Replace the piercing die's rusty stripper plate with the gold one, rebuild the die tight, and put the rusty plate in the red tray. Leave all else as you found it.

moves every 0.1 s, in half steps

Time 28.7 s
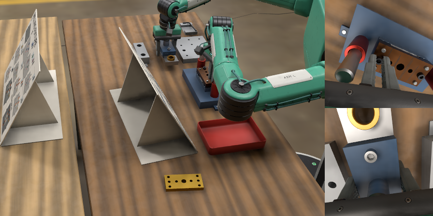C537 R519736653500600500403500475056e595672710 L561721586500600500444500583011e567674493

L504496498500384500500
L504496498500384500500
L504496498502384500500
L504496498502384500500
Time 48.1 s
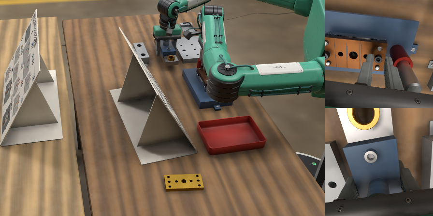C537 R519736653500600500403500475056e595672710 L556721607500600500491500600019e561675515

L502498496500514502500
L504496498500434502500
Re497498494 L504496500502392500500e500494500
L504496500502384500500
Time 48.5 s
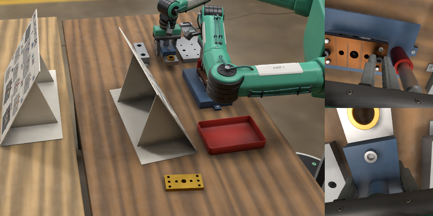C537 R519736653500600500403500475056e595672710 L556721607500600500467500594012e561675515

L504496500502384500500
L504496498502384500500
L502496498502384500500e500500502
L504496496500384500500
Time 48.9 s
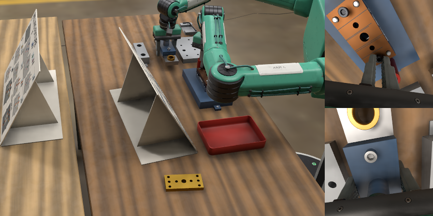C537 R519736653500600500403500475056e595672710 L556721607500600500408500538010e561675515

L504498496500384500500
L504498496500384500500e498498500
L506498497502384498500
L506498497502384498500
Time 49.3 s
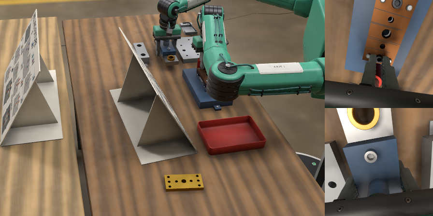C537 R519736653500600500403500475056e595672710 L556721607499600500410500457010e561674515

L506498497500384498500
L508498497500384498500e500500504
L508498497500384498500e500500504
L508498499500386498500e498498502
